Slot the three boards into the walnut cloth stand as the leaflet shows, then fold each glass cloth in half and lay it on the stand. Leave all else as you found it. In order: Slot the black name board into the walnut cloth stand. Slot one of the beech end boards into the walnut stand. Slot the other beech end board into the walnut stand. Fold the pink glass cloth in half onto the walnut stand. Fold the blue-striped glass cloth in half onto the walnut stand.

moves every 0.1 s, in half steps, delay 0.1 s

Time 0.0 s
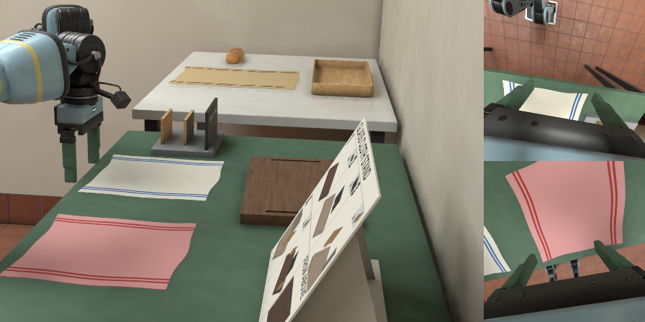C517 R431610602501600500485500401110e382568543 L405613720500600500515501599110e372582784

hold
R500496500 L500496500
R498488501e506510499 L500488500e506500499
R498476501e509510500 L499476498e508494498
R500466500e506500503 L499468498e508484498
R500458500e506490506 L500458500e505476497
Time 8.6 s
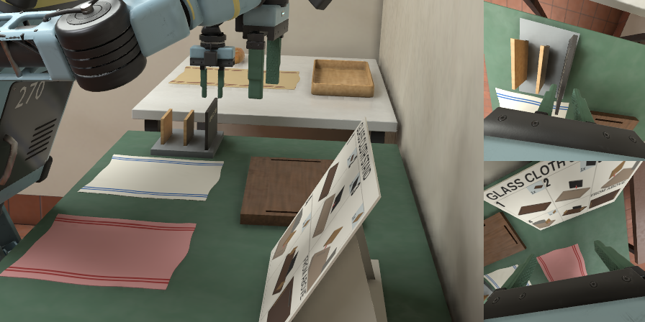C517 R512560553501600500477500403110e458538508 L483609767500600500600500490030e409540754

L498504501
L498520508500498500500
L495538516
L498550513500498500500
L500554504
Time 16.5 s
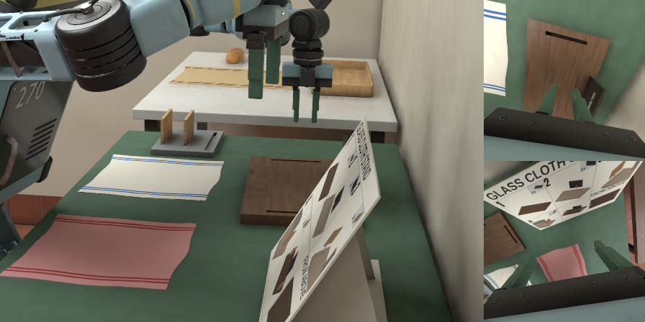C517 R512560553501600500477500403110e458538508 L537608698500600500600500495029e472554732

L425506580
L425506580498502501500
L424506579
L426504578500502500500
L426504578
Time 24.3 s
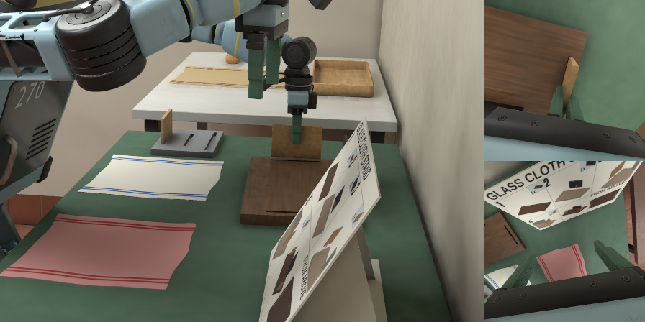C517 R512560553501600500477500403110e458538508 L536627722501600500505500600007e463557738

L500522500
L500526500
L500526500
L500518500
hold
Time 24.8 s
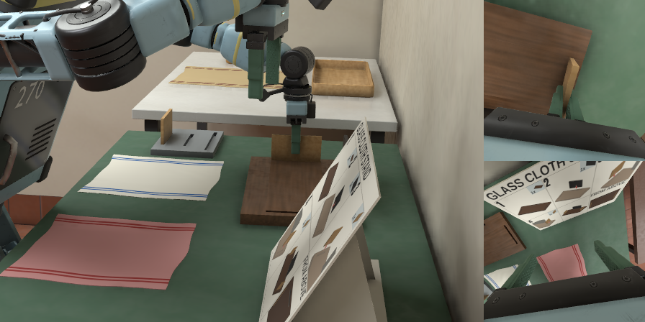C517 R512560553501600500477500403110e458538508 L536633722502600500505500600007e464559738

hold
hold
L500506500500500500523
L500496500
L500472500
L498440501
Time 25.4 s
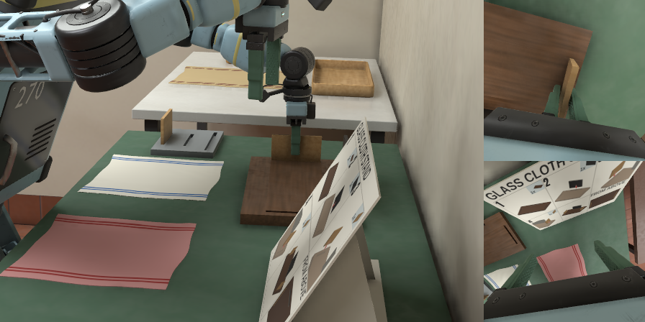C517 R512560553500600500477500403110e458538508 L536633722501600501505499600024e464559738

L489418506500504500500
L478414514500512500500
L459438526500522500500
L443472537501532502500
L432494543501536502500
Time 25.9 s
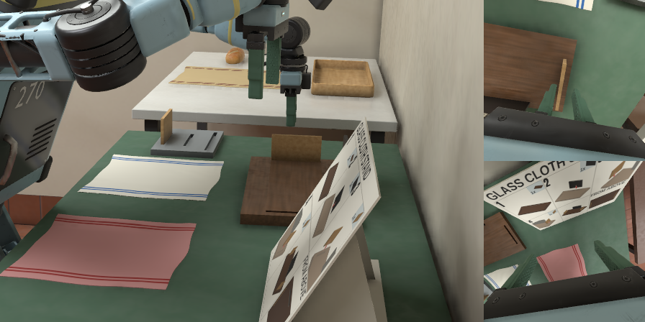C517 R512560553501600500477500403110e458538508 L532614724502600500514499599030e457553743

L432498543498538501500
L433498540498538501500
L433498540500538500500
L432498543500536500500
L434498542500536500500e432478518
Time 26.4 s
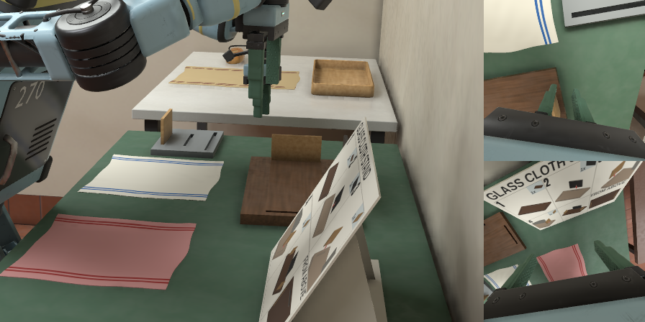C517 R512560553501600500477500403110e458538508 L513613735502600500548499588030e439546751

L434500542500536500500
L434500542500538500500
L432500543501538502500
L434498542500536500500
L434498542500536500500
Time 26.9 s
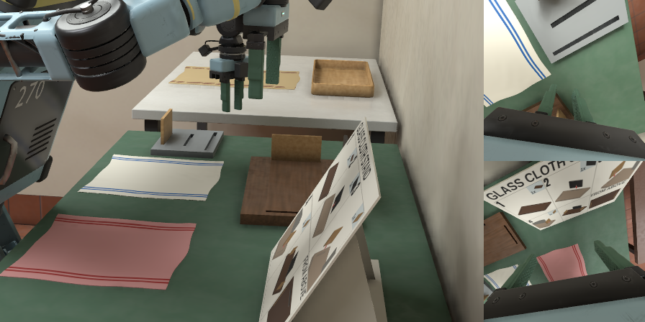C517 R512560553501600500477500403110e458538508 L495612746501600500575499567030e421540754

L434498542500536500500
L434498542500538500500e438484494
L434498542500538500500e437488492
L434498542500538500500e441488491
L434498542500538500500e444488489
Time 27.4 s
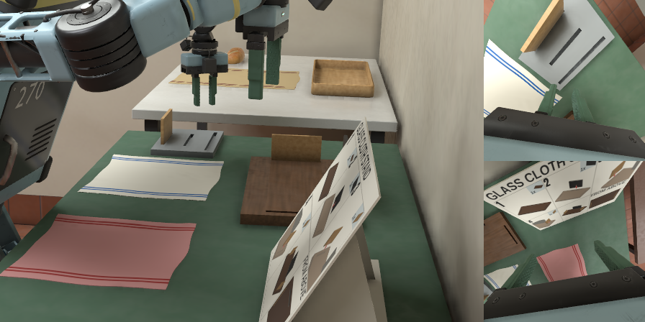C517 R512560553500600500477500403110e458538508 L477612757501600500593499537030e404534753

L434498542502536499500
L434498542502536499500
L434502542500538500500
L437510540500536500500
L456526528501524502500
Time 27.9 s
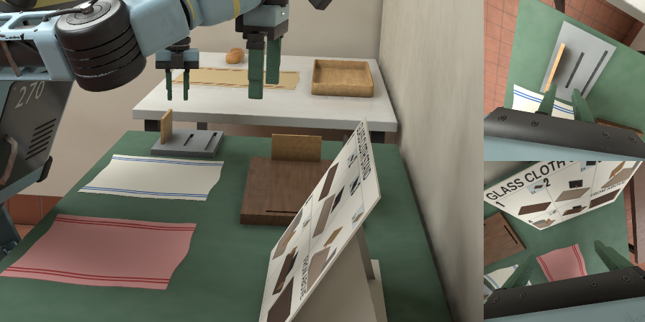C517 R512560553501600500477500403110e458538508 L459611768501600500600499503030e390531749

L476536515501514502500e491514500
L494526506
hold
L500500500502500499500
hold
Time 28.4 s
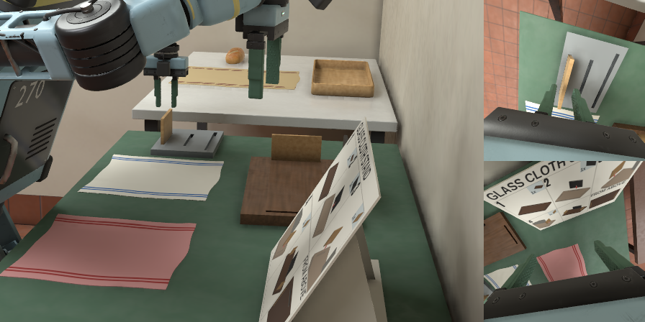C517 R512560553501600500477500403110e458538508 L452617772500600500600500491030e387533749

hold
L500520500
L500540500
L500552500
L500554500
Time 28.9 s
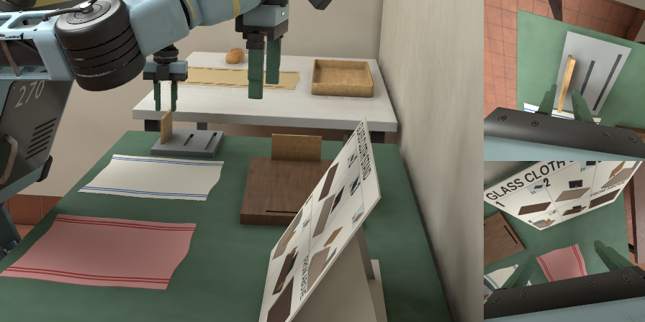C517 R512560553501600500477500403110e458538508 L452621772500600500600500490030e388534749

L500548500
L500538500
L499522498
hold
hold
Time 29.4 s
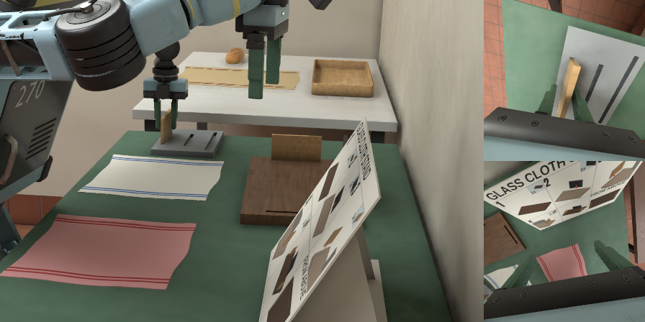C517 R512560553501600500477500403110e458538508 L452632772500600500600500491030e392537751

L500500500500500500470
hold
hold
hold
hold
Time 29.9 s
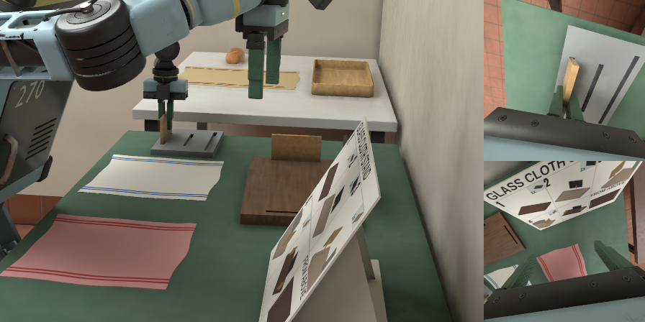C517 R512560553501600500477500403110e458538508 L452632772500600500600500490007e392537751

hold
L498472501e486500496
L498442501
L501422497
L504416491
L514420475498500501500
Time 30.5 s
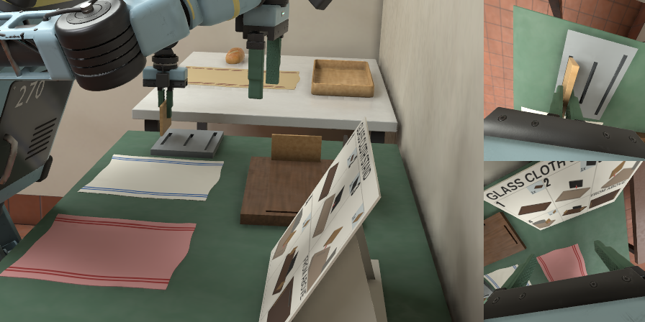C517 R512560553501600500477500403110e458538508 L452622772500600500600500491007e388534749

L525432453
L537458428498506501500
L546484412500512500500e525502509
L550500406500520500500e539510513
L551500403500526500500e547512516
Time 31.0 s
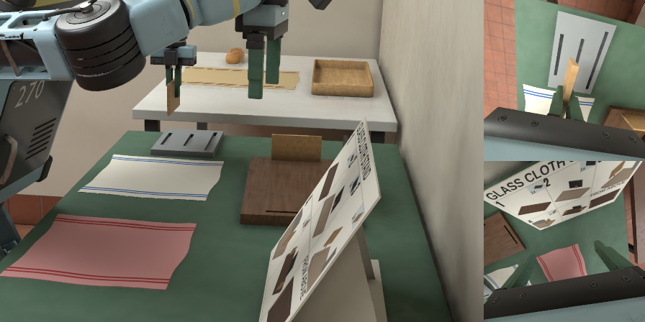C517 R512560553501600500477500403110e458538508 L460608758500600500599500486007e388529749

L551500403498530501500
L552498402499532498500
L551500403499532498500
L549498404500532500500
L551498403500532500500
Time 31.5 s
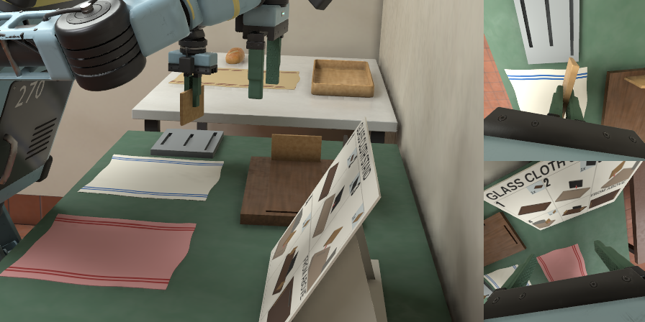C517 R512560553501600500477500403110e458538508 L474608732500600500592500460007e404533753

L551498403500532500500
L551498403500532500500
L551498403499532498500
L552500405499532498500
L550500406500532500500
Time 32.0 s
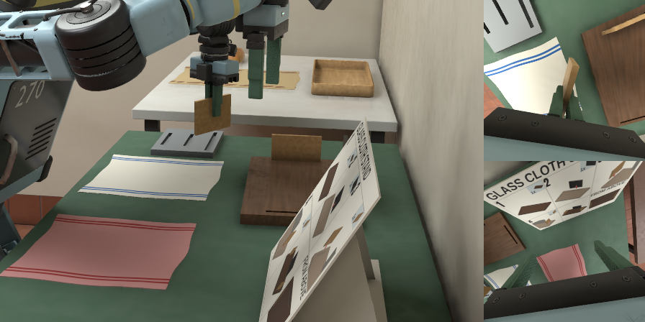C517 R512560553501600500477500403110e458538508 L489608706500600500576500435007e430542753

L551498403500534500500
L551498403499532498500
L551498403499532498500e600534445
L552498405500532500500e599526434
L552498405502532499500
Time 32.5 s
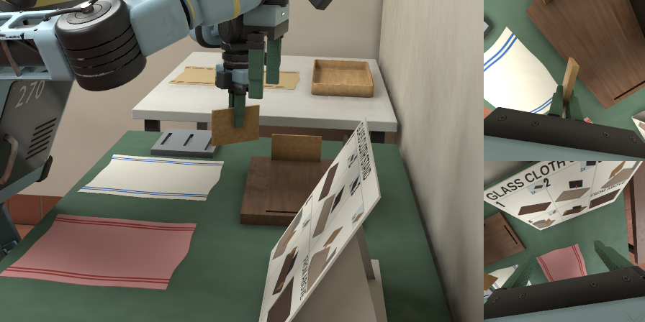C517 R512560553501600500477500403110e458538508 L503608680500600500553500415007e458553742

L552498405501532497500
R500502500 L551500403499532498500
L552498405499532498500
L552500405500532500500
L552500405499532498500
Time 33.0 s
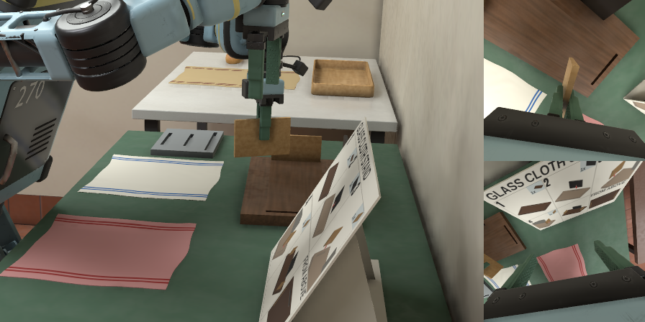C517 R512560553501600500477500403110e458538508 L517608654500600500525500403007e481559721

L550508406501532497500e549502409
L546522412501528497500e539504411
L537546428499522498500e525516428
L527566452499516498500
L513568477
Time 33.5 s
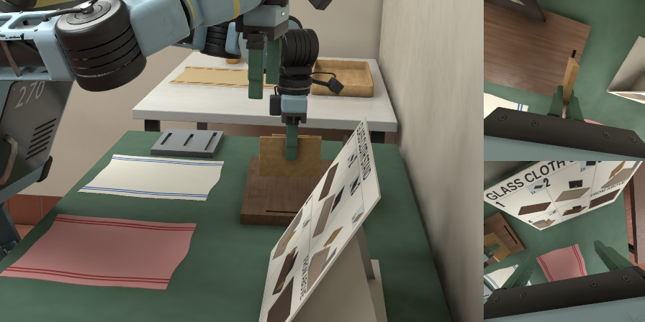C517 R512560553501600500477500403110e458538508 L530613631500600500499500400007e493561697

L505554493499502498500
L500532500
hold
hold
L506514508501500502500
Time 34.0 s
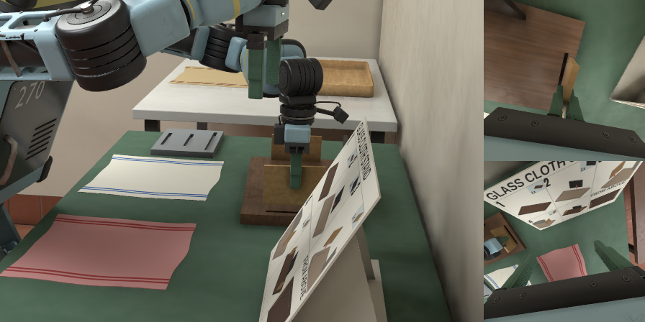C517 R512560553501600500477500403110e458538508 L532624628501600500495500400007e493566693

L512526514500500504500
L508528511
L505520504
L501520502502500499500
L500522500
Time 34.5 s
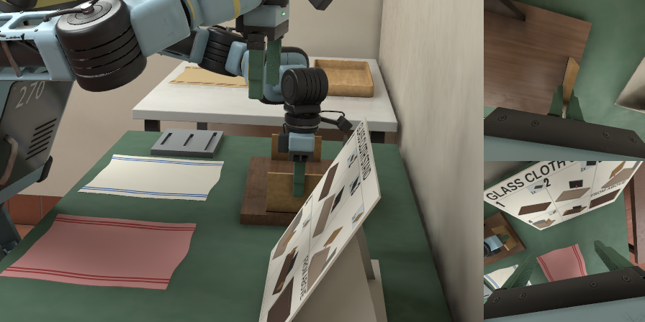C517 R512560553501600500477500403110e458538508 L533630630498600500495500400007e492569693

L500524500
L500524500
L500514500
hold
hold
